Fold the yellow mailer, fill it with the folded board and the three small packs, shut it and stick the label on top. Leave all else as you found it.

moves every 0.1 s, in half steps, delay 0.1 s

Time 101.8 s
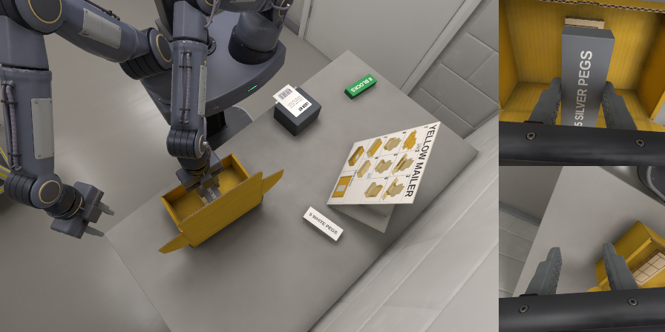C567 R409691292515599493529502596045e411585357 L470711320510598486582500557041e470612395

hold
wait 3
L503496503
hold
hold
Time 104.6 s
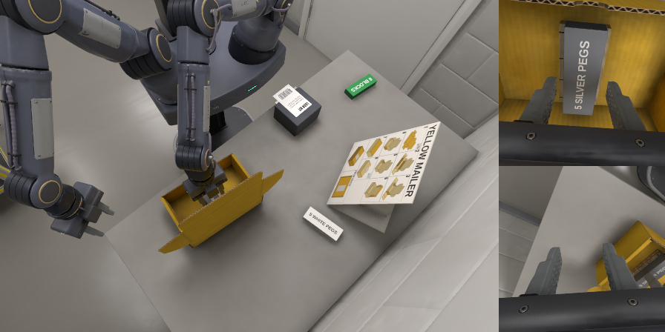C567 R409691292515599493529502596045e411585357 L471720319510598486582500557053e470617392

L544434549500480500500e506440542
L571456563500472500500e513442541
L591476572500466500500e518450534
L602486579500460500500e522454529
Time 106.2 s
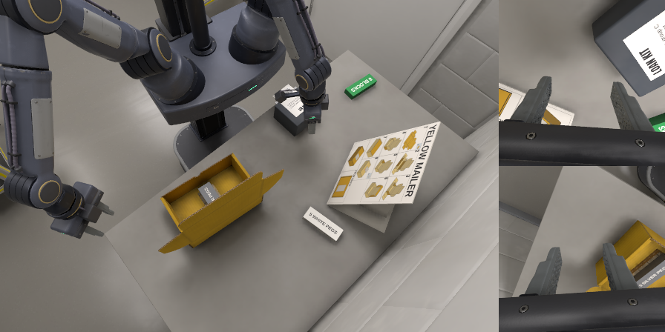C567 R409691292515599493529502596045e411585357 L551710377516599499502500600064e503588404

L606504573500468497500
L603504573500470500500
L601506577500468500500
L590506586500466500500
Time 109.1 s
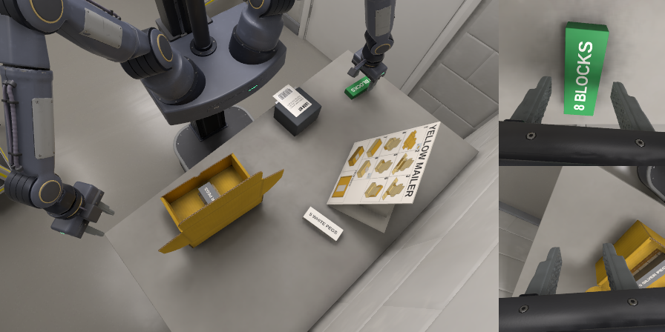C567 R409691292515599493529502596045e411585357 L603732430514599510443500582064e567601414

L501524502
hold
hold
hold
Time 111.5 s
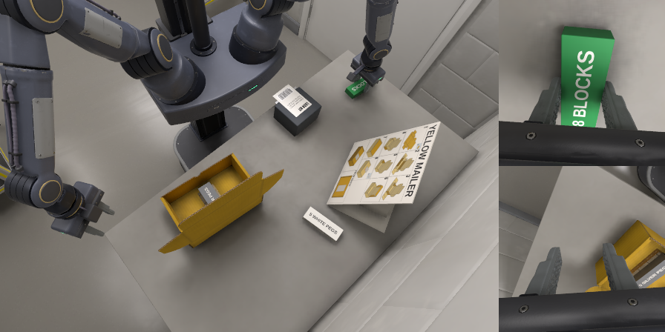C567 R409691292515599493529502596045e411585357 L603735430514599510443500582041e569604414

L468438459500512500500
L451442434500518500500
L439446418500524500500
L433450410500528500500
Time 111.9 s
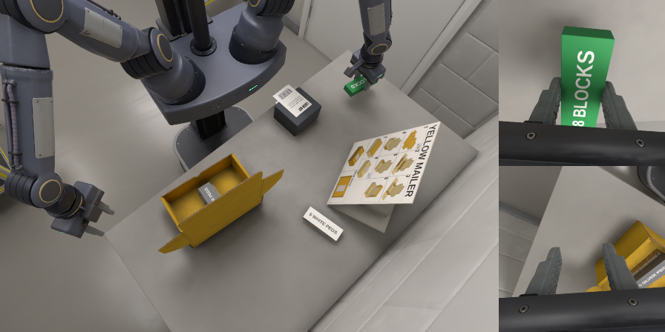C567 R409691292515599493529502596045e411585357 L597723421515599508450500587041e554595410

L429450406500528500500
L427452407500528500500
L420460410500528500500e391486484
L412468417500526500500
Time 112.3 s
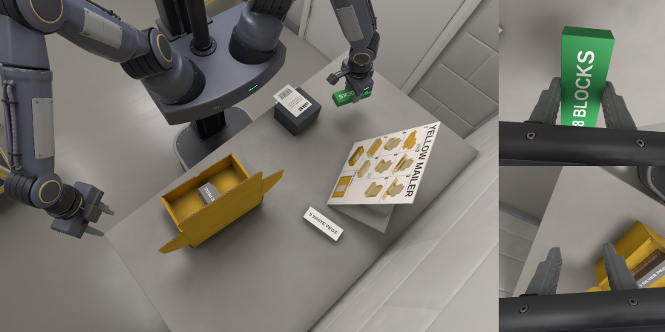C567 R409691292515599493529502596045e411585357 L582712401517598505469500595041e531588405

L402478426500526500500
L395486434498526501500
L391490435498526501500
L391492435498526501500
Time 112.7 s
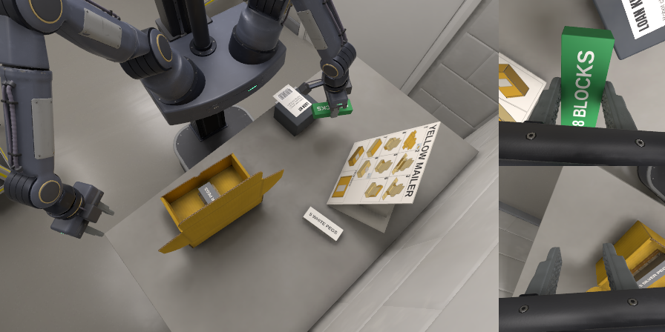C567 R409691292515599493529502596045e411585357 L558707382518598502491500600041e504587405

L391492435498528501500
L391492435500530500500
L390492433500532500500
L390492433500534503500
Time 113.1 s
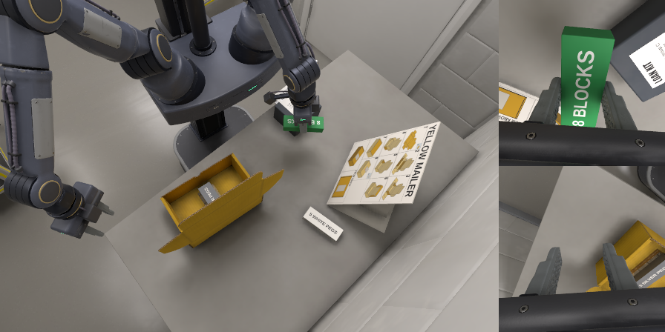C567 R409691292515599493529502596045e411585357 L537705369518598499509500600041e492588408

L390490433500534503500e445520509
L394492435498532501500
L390492433498534501500
L390490433498534501500
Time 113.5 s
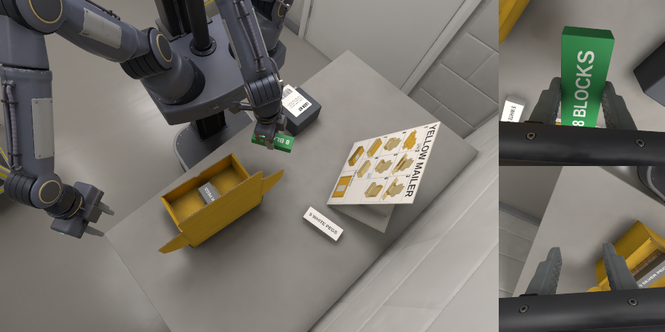C567 R409691292515599493529502596045e411585357 L513704354517598494533500594041e479593410

L391490435500534500500
L390492433500534500500
L394494435498532501500
L393496431498534501500
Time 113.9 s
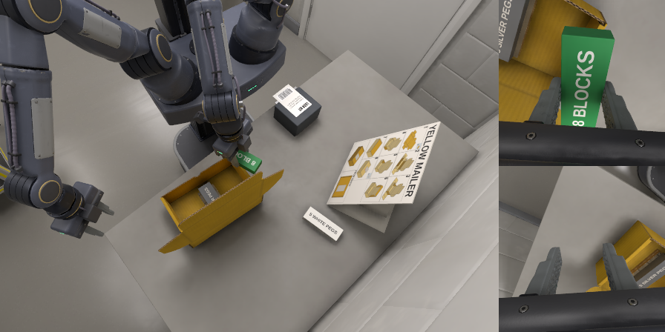C567 R409691292515599493529502596045e411585357 L490702340515598491555499583041e472599408

L400504427498532501500e475554464
L409516425498528501500
L419530422498526501500
L430536423498524501500
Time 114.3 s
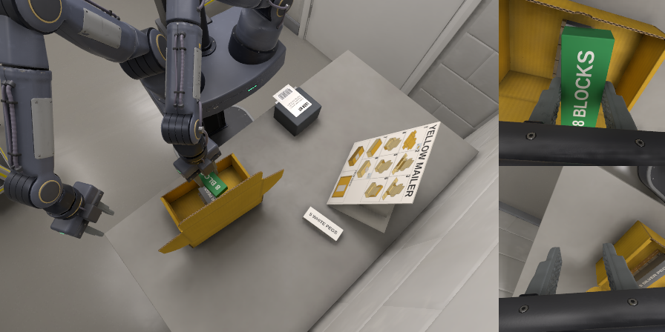C567 R409691292515599493529502596045e411585357 L468703324512598488573499568041e467610401

L450530440498518501500
L467520460498512501500
L486508483
hold
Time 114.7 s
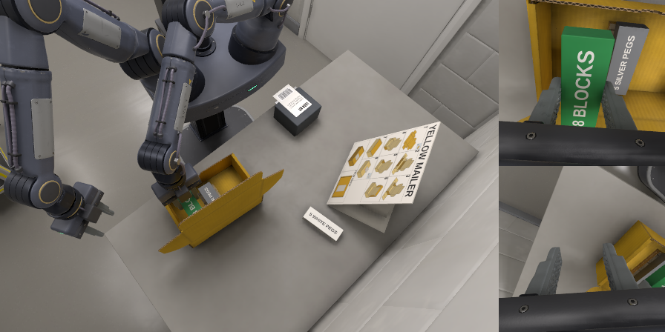C567 R409691292515599493529502596045e411585357 L455710310510598486582500557041e467625390

L501498502
hold
hold
hold
hold
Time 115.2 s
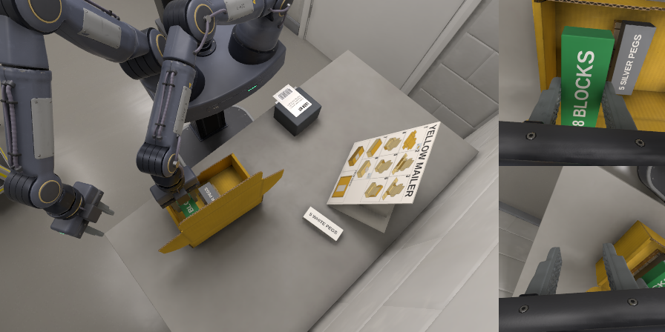C567 R409691292515599493529502596045e411585357 L455710309510598486582500557041e467625390

hold
hold
L503496503
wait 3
L503510500
L505522496
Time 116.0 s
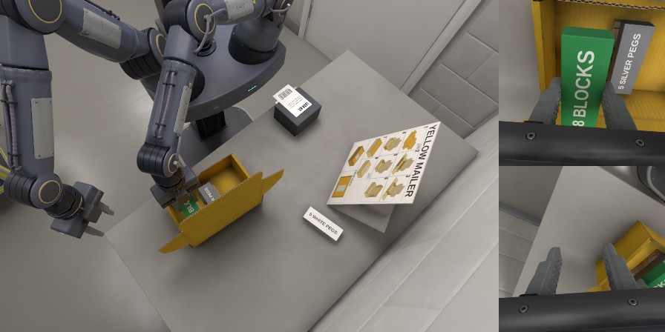C567 R409691292515599493529502596045e411585357 L455710309510598486582500557041e467625390

L508544494
L508560494
L505572496
L502574499
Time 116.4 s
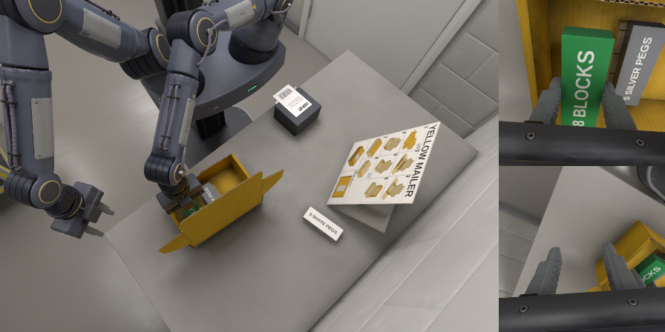C567 R409691292515599493529502596045e411585357 L457721308510598486582500557041e467631387

L501568502
L501552504
L500532503
L500518503500500500512
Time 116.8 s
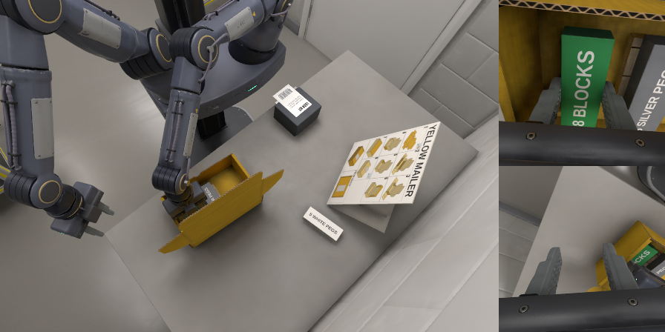C567 R409691292515599493529502596045e411585357 L457735307510598486582500557041e467640384

hold
hold
hold
hold
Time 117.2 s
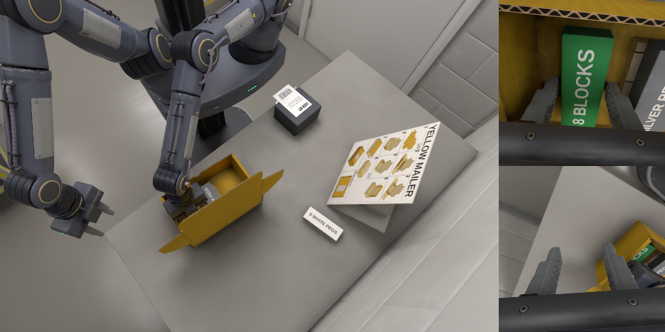C567 R409691292515599493529502596045e411585357 L457736307510598486582500557053e467642383

hold
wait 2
L500486503
L501470504
L499444506e495468512
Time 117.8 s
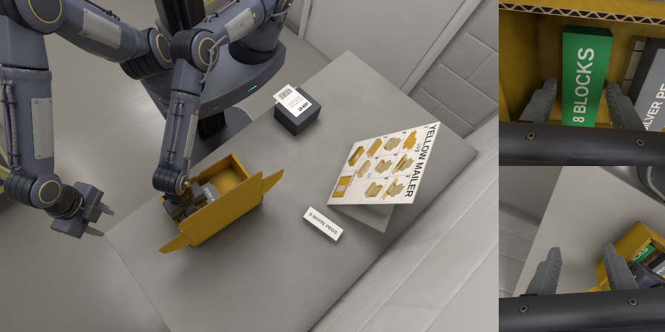C567 R409691292515599493529502596045e411585357 L457735307510598486582500557053e467641383

L498420510500500500511e492452522
L505406519
L520406527
L549424540500498500500
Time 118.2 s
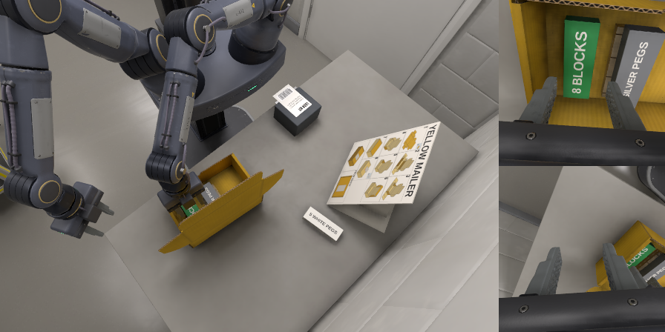C567 R409691292515599493529502596045e411585357 L457718310510598486582500557053e466630388

L578444550
L597458557500498500500
L607464559500496500500
L612466563
